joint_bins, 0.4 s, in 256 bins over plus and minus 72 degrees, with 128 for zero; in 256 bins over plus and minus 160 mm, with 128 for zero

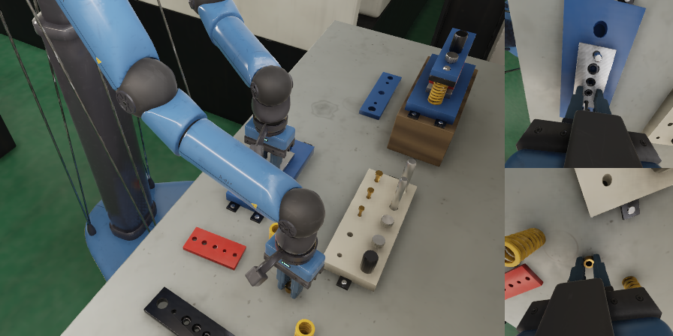R joints 12 26 53 0 -79 -87, 568 -322 16, 0 0 -100, 97 -26 0, 19. L joints -42 17 73 0 -91 126, 425 -90 51, 0 0 -100, 100 -10 0, 23. Torso joints 799. Base. Camera 672 -741 789, -28 63 -73, 91 41 0

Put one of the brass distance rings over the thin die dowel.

123 116 168 128 100 133 27 130 123 156 128 105 126 103 128 128 128 128
